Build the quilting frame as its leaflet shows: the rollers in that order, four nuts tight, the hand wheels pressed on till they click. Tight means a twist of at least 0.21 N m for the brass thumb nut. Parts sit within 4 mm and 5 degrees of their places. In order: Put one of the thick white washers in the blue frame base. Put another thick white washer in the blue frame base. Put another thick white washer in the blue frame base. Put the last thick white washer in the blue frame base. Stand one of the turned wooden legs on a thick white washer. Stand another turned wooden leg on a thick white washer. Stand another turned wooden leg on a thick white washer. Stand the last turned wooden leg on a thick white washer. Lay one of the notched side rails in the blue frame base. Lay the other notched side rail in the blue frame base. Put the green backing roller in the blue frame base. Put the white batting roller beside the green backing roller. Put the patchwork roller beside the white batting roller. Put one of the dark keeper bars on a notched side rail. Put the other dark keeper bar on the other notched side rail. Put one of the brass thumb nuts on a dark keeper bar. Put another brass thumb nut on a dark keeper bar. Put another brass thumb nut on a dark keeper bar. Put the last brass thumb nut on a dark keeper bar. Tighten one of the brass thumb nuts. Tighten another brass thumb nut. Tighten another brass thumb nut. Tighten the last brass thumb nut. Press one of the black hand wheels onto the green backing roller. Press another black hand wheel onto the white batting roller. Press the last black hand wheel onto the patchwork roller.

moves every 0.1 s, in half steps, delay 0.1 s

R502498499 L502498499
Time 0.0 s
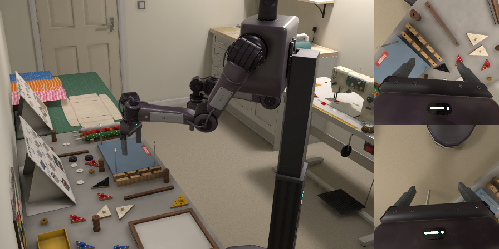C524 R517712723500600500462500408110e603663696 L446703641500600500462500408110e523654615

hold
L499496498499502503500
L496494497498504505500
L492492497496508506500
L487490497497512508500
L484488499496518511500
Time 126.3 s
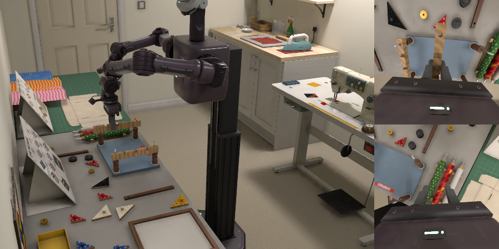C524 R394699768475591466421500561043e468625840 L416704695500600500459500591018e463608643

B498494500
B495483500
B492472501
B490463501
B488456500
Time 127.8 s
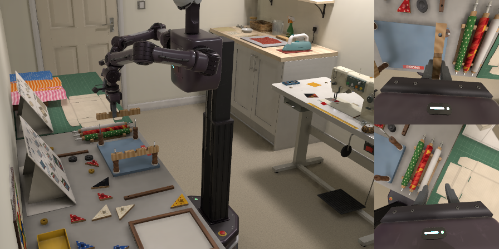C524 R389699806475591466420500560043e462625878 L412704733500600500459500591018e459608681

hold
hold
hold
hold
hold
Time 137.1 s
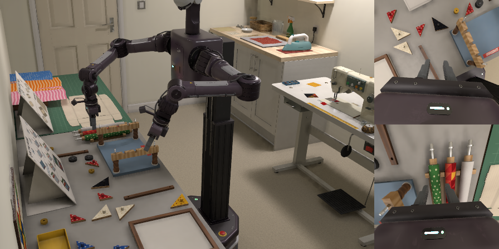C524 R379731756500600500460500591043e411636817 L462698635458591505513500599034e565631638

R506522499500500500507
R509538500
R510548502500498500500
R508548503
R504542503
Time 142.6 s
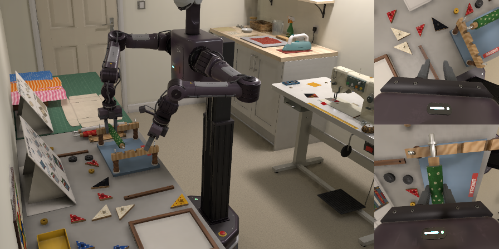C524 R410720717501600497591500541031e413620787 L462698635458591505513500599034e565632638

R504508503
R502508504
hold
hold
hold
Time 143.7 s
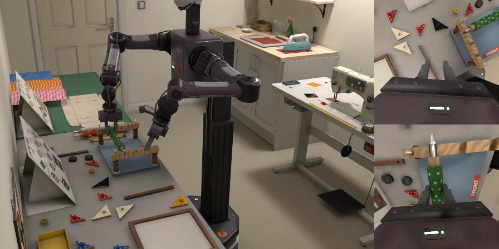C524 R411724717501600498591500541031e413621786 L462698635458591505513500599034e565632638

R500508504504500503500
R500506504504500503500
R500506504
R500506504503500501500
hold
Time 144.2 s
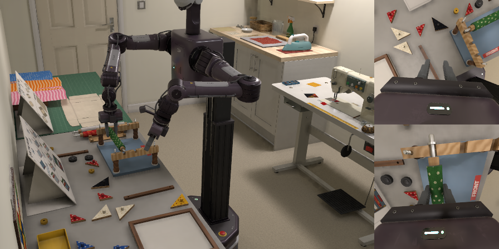C524 R411724717500600499591500541031e413622784 L463698635458591505513500599034e565632638

hold
R500496504497500499500
R499490503495500498500
R501488502
R501492506
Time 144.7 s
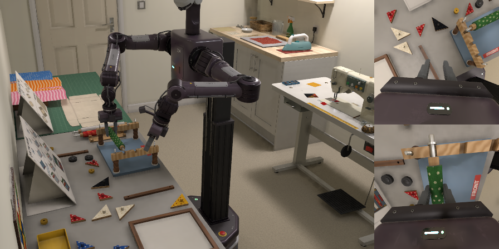C524 R410723717501600497591500541031e413621786 L462698635458591505513500599034e565632638

R502500504500500500500
R503506501503500501500
R503508501
R501508502503500501500
hold
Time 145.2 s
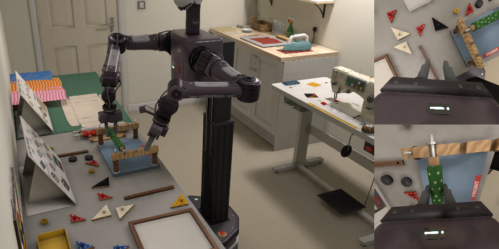C524 R410725717500600500591500541031e413622784 L462698635458591505513500599034e565632638

hold
hold
R502500504498500501515
R502500504500500500509
hold
hold
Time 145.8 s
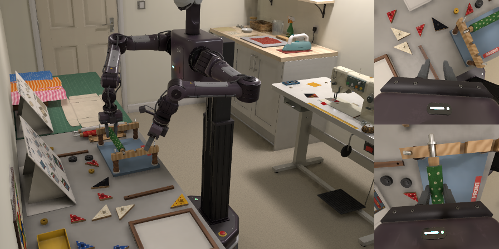C524 R410725718500600501591500541031e414622783 L462698635458591505513500599034e565632638

R501498502
hold
hold
hold
R502488504
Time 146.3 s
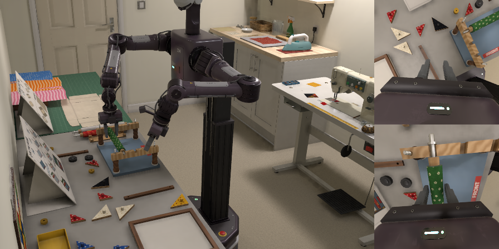C524 R410725717500600501591500541040e414622784 L462698635458591505513500599034e565632638

R504472505
R504446505498496501500
R500430509498490501500e500454513
R477446536500478500500
R459474562502464499500
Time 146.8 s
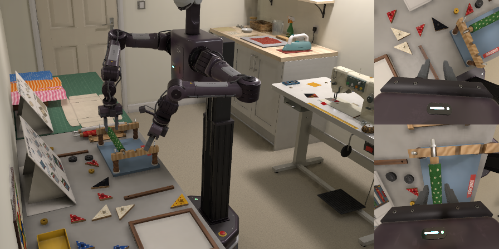C524 R410713719499600500589501547040e413613789 L462698635458591505513500599034e565632638

R448492577500456500500
R446494580499450498500
R449496578500448500500
R451496577500446500500e503476547
R451498577500442500500
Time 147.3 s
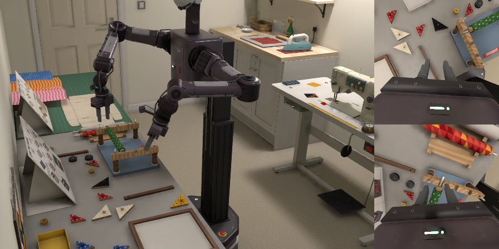C524 R395711740500600500559500581040e412608806 L462698635458591505513500599034e565632638

R449500578500440500500e503494547
R449506578500442500500e500518554
R448512577500442500500e500526549
R449516578500444500500e501526544
R450520576501446502500e502532541
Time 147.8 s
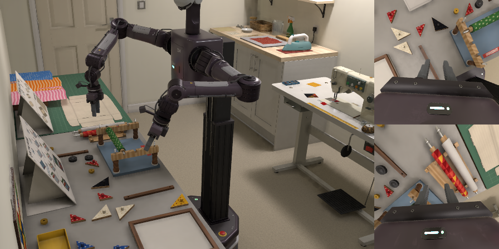C524 R381713761501600500506500600040e413611821 L462698635458591505513500599034e565632638

R455530571501450502500e502530532
R463544565500454500500e501530520
R470556548500462500500e497538508
R479564530500470500500
R487552515499482503500
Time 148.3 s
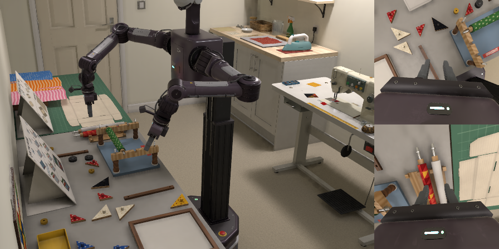C524 R370725777501600500465500593040e412620826 L462698635458591505513500599034e565632638

R496534506499494503500
R501514502
hold
hold
hold
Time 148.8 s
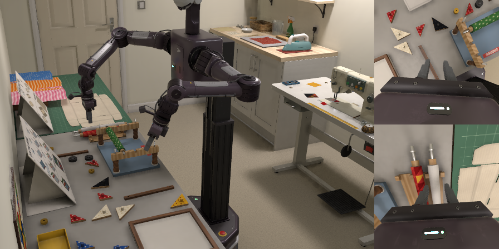C524 R369732778500600500459500591040e412622825 L462698635458591505513500599034e565632638

R503508501
R506520499
R510536497
R512546497
R508548498
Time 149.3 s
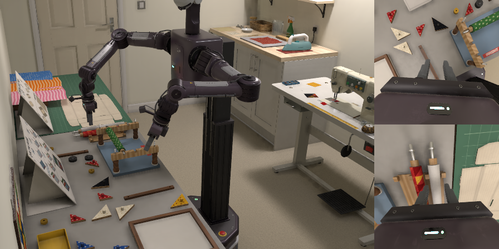C524 R370738778500600500460500591040e412627823 L462698635458591505513500599034e565632638

R503542501500500500500
R503530501
R501516502
R501506502
hold
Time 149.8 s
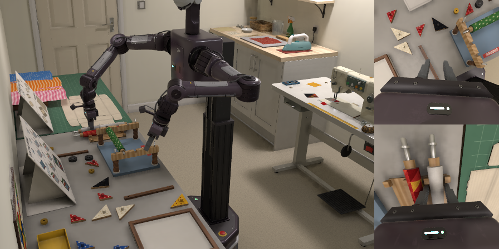C524 R370747777500600500460500591040e411631820 L462698635458591505513500599034e565632638

hold
R501498502500500500460
hold
R501500502
hold
hold
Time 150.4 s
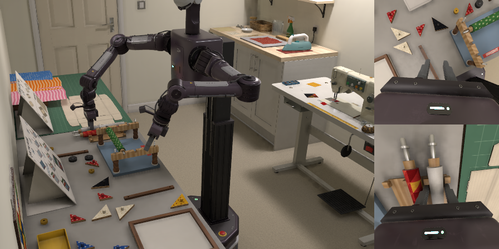C524 R370747777500600500459500591037e411631820 L462698635458591505513500599034e565632638

hold
hold
hold
R502488504
R502470504
R501444502500504500500
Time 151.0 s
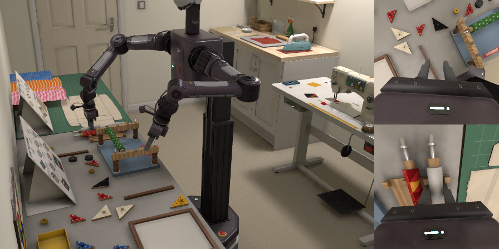C524 R370745777500600500459500591031e412630822 L462698635458591505513500599034e565632638

R500422500500508500500
R501410502499518498500
R505406502499528498500e506454517
R518412487500536500500e505460511
R534422470502542499500
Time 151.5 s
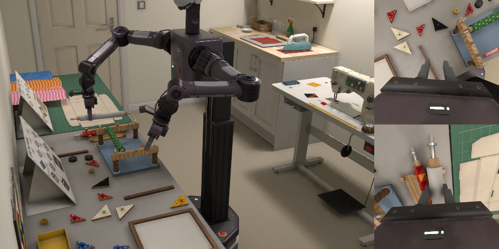C524 R371723777500600499476501597031e413618829 L462698635458591505513500599034e565631638

R550442456501546497500
R559460444499548498500
R566476434500550500500
R568486429502554499500e489494454
R568492429501556497500e489488445
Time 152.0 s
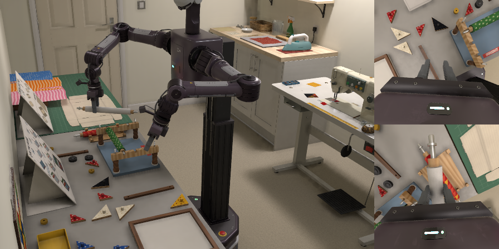C524 R386711761499600500523500597031e412616824 L462698635458591505513500599034e565632638

R569494431499554498500e491486446
R572496433500552500500e493486441
R571496436500552500500e494498438
R570498434499552498500e497496435
R568502433499548498500e500498431
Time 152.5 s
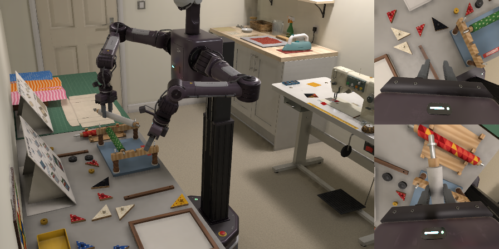C524 R405710742499600501568500573031e411613808 L462698635458591505513500599034e565632638

R567502432497544499500e503502429
R568504433497538499500e509496427
R553514449500530500500e509504436
R536524469500520500500e505520455
R521526483497510499500e502520477
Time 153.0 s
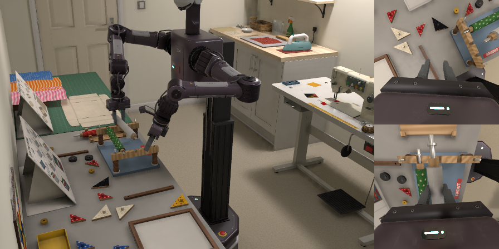C524 R421713724500600501590500544031e412614790 L463698635458591505513500599034e565632638

R509522496497504499500
R505514502
R504508503
hold
hold
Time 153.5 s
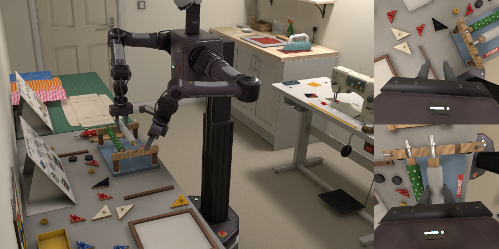C524 R423718723500600500591500541031e412617789 L462698635458591505513500599034e565632638

R501498502
hold
hold
R500500504497502499500
R500504504495502498500
R500506504
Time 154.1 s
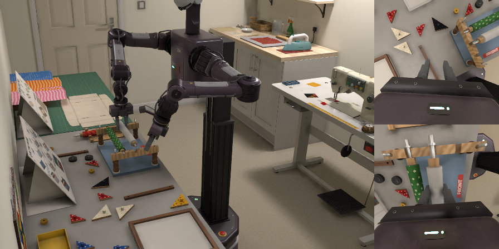C524 R423718723500600499591500541031e412617790 L462698635458591505513500599034e565632638

R497504504496500497500
R497504504
R499506503
R501508502498500501500
R503508501
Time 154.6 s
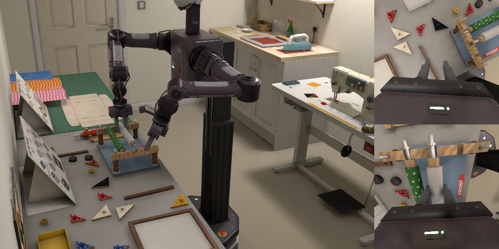C524 R422720723502600497591500541031e412619791 L462698635458591505513500599034e565632638

R504506503
R502506504
hold
hold
hold
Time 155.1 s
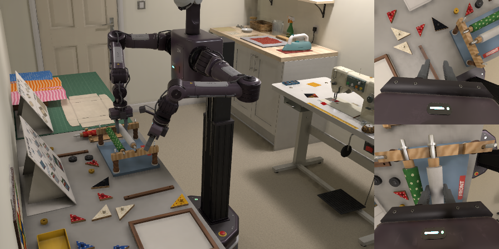C524 R423722723501600497591500541031e412620791 L462698635458591505513500599034e565632638

hold
R502500504
R502502504500500500500
R502504504
R501504502503500501500
R501506502
R501506502503500501500
